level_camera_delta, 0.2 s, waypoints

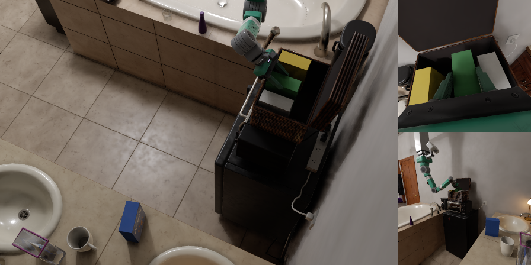R 273 1413 927, 69 64 -33, -43 0 -90, 52. Base. Camera 1845, -3 89 45, 100 3 0

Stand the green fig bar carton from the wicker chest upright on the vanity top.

R500447500500500500491 B500500500
